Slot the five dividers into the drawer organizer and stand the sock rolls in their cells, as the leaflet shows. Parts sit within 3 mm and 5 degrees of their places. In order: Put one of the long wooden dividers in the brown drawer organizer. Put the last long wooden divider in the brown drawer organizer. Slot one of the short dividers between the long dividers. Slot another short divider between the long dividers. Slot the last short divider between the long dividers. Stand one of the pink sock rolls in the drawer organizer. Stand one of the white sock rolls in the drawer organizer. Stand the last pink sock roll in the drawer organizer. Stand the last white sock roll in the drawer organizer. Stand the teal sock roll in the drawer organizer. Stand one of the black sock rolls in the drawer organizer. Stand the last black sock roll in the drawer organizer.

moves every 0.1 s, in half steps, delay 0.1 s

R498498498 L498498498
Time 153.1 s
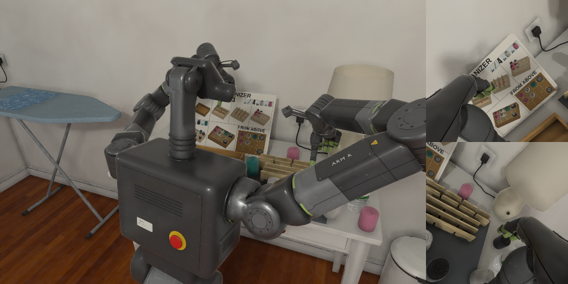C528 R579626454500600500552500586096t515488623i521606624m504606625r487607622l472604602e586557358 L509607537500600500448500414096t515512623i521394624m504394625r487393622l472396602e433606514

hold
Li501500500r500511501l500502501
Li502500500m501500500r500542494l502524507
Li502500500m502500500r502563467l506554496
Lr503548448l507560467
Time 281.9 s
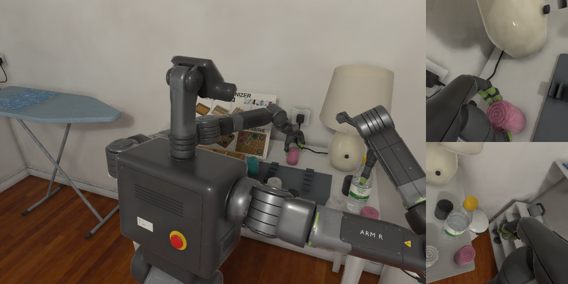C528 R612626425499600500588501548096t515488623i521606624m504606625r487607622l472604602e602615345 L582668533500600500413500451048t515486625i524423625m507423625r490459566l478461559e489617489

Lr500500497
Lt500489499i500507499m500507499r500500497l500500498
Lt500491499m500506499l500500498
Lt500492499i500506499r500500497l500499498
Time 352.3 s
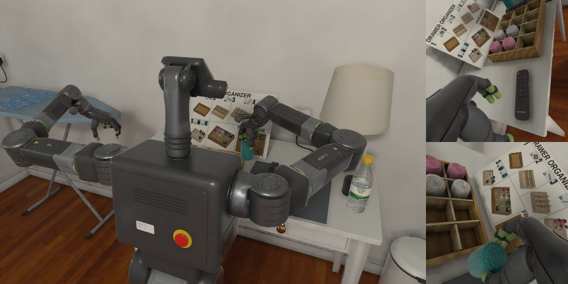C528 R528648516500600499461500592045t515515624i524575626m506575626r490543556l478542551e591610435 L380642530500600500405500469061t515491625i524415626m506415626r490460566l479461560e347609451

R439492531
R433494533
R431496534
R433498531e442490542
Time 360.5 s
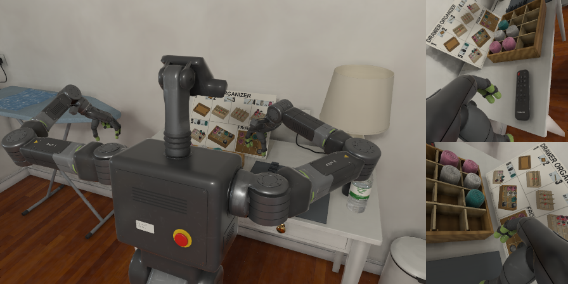C528 R539649507500600500448500586075t515502625i524591626m506592626r490540566l479539560e597613426 L380642530500600500405501469061t515491625i524415626m506415626r490460566l479461560e347609451

R564498463500492500500
R566498463500490500500
R566498463498488500500
R565500465498486500500
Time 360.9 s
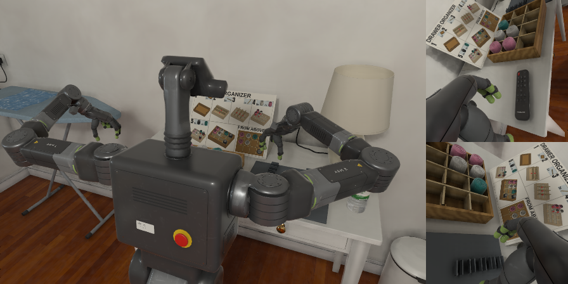C528 R553649500500600500442500582075t515502625i524591626m506592626r490540566l479539560e604614414 L380642530500600500405501469061t515491625i524415626m506415626r490460566l479461560e347609451

R565500469500486500500e514500458
R567500471500484500500
R571498472500484500500
R571502472500484500500
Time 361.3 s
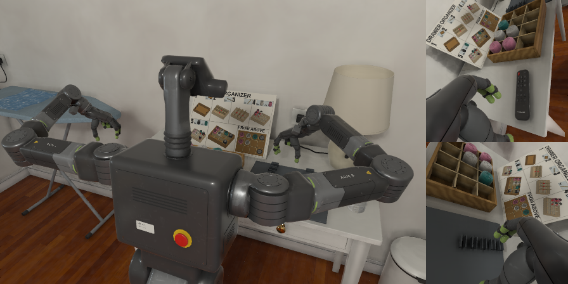C528 R567650493500600500434500575075t515502625i524591626m506592626r490540566l479539560e607614405 L380642530500600500405501469061t515491625i524415626m506415626r490460566l479461560e347609451

R570504474500484500500
R570504476500484500500
R570502476500484500500
R570502476500484500500e503496490
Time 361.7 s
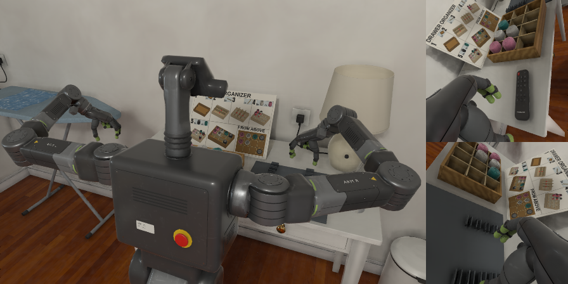C528 R582650488500600500425500567075t515502625i524591626m506592626r490540566l479539560e608616399 L380642530500600500405500469061t515491625i524415626m506415626r490460566l479461560e347609451

R568504477498484500500
R566504477498482498500
R562506479500480498500
R560508479500478500500
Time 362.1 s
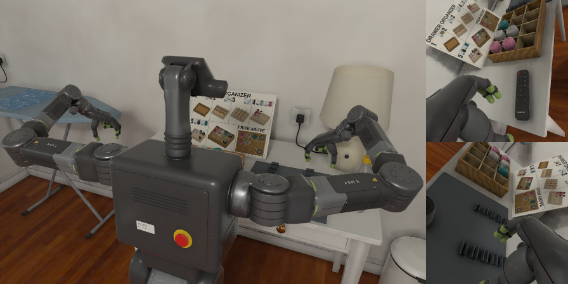C528 R596652484500600500417500556075t515502625i524591626m506592626r490540566l479539560e608616398 L380642530500600500405500469061t515491625i524415626m506415626r490460566l479461560e347609451

R558510480500478500500
R558510480500478500500
R562510479500482500500
R564512479500486498500
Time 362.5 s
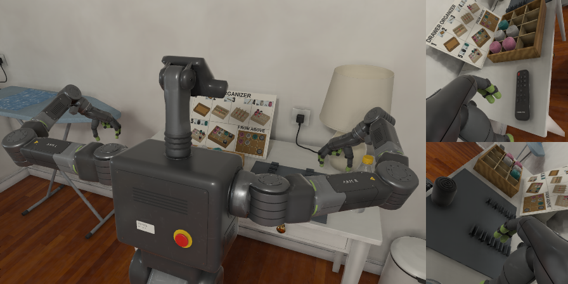C528 R609654480499600500409499542075t515502625i524591626m506592626r490540566l479539560e608616401 L380642530500600500405500469061t515491625i524415626m506415626r490460566l479461560e347609451

R561514483500490498500e493492525
R553516488500492498500
R539514492
R525514493
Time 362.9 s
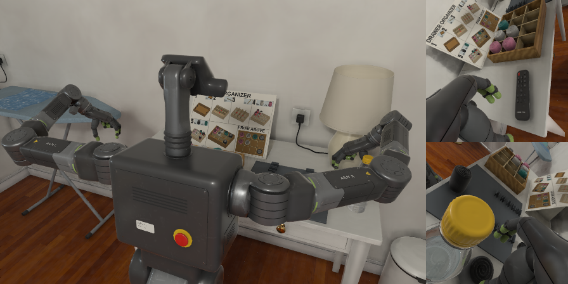C528 R621657477500600500407500536075t515502625i524591626m506592626r490540566l479539560e606616406 L380642529500600500405500469061t515491625i524415626m506415626r490460566l479461560e346608451

R514506497
hold
R500496498500500500500
hold
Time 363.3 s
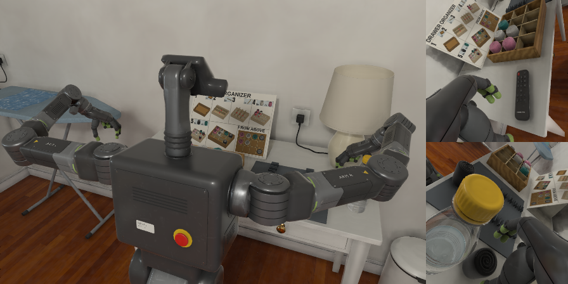C528 R623659476500600500407500536075t515502625i524591626m506592626r490540566l479539560e605616408 L380642530500600500405500469061t515491625i524415626m506415626r490460566l479461560e347609451

R500498498
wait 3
R500506500
R500514502
R500520502
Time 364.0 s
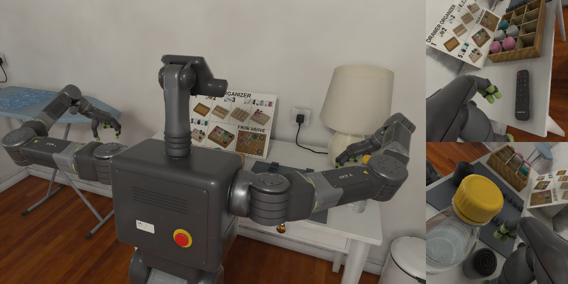C528 R623659476500600500407500536075t515502625i524591626m506592626r490540566l479539560e605616409 L380642530500600500405500469061t515491625i524415626m506415626r490460566l479461560e347609451

R500518500
R500518500
R500518500
R500518498
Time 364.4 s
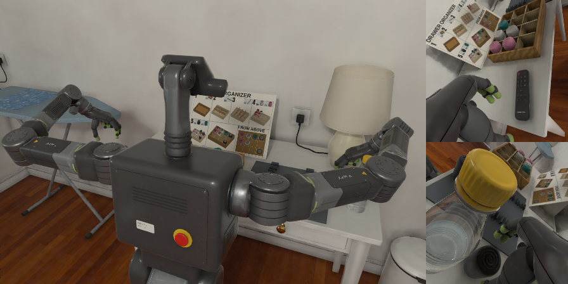C528 R623664477500600500407500536075t515502625i524591626m506592626r490540566l479539560e605618409 L380642530500600500405500469061t515491625i524415626m506415626r490460566l479461560e347609451

R500518498
hold
hold
hold
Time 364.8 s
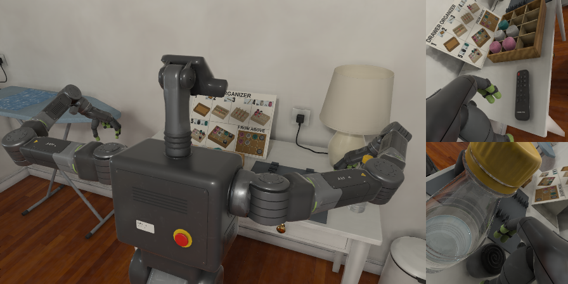C528 R623667477500600500407500536075t515502625i524591626m506592626r490540566l479539560e605620410 L380642530500600500405500469061t515491625i524415626m506415626r490460566l479461560e347609451

Rt500505500i500495500m500495500
Rt500511500i500490500m500489500
Rt500511500i500489500m500488500
Rt500511500i500489500m500488500
Rt500509500i500495500m500494500
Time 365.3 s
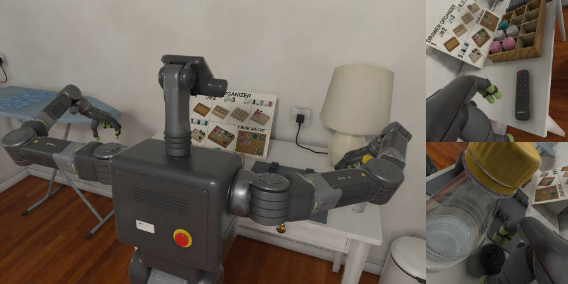C528 R623667477500600500407500536056t515511625i524582626m506582626r490540566l479539560e605620410 L380642530500600500405500469061t515491625i524415626m506415626r490460566l479461560e347609451

Rt500502500i500495500m500495500
Ri500498500m500498499
Rt501505499i500496499m500496498r500501498l500500498
Rt501512498i499495499m500496498r500500497l501500497
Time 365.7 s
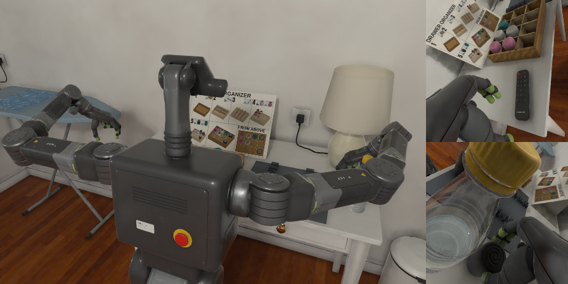C528 R623667477500600500407500536047t515514625i524577626m506575626r490540566l479539560e605620410 L380642530500600500405500469061t515491625i524415626m506415626r490460566l479461560e347609451

Rr500500497
Rt501512498i499493499m500494499r500500497l501501497
Rr500500497
Rt500511499r500500497l500500498
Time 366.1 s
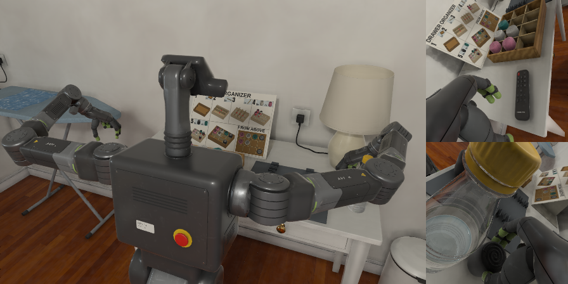C528 R623667477500600500407500536045t515516624i523576625m506575625r490540562l479540556e605620410 L380642530500600500405500469061t515491625i524415626m506415626r490460566l479461560e347609451

Rr500501497l500500498
hold
Rt501512498r500501497l500501498
hold
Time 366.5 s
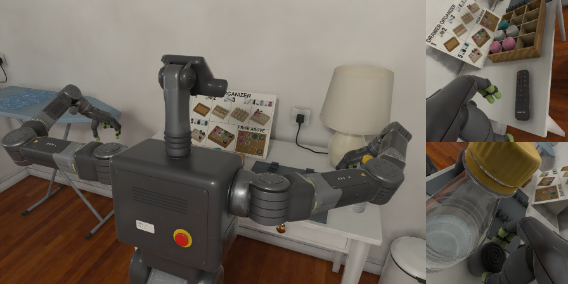C528 R623667477500600500407500536045t515515624i524576625m506574625r490541559l479540553e605620410 L380642530500600500405500469061t515491625i524415626m506415626r490460566l479461560e347609451

hold
R500484498r500501499l500501499
R496466498
R483450496
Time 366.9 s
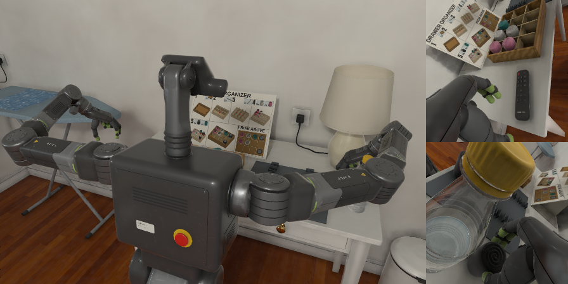C528 R623665477500600500407500536045t515515624i524576625m506574625r490542557l478542552e605619410 L380642530500600500405500469061t515491625i524415626m506415626r490460566l479461560e347609451

R467444494
R452448501500504500500e513482468
R441454510500508500500
R437464515500514502500
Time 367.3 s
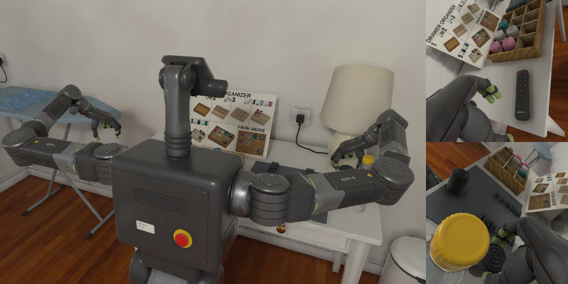C528 R615655477501600500407501538045t515515624i524576625m506574625r490542557l478542551e607616404 L380642529500600500405500469061t515491625i524415626m506415626r490460566l479461560e347609451

R439470517500518502500
R439476515500520502500
R441480516500522500500
R442484518500522500500
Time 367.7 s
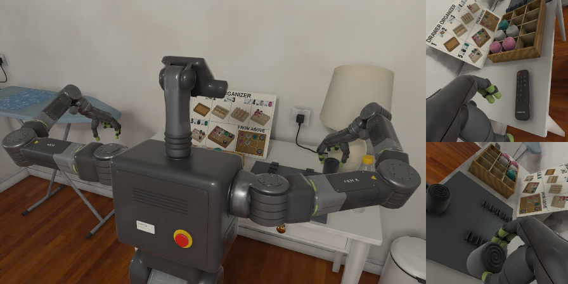C528 R602649481500600499413500549045t515515624i524576625m506574625r490542557l478542551e608615400 L380642530500600500405500469061t515491625i524415626m506415626r490460566l479461560e347609451

R438488521500522502500
R436492523502522502500e500494496
R436494523502520500500
R434494525502518500500
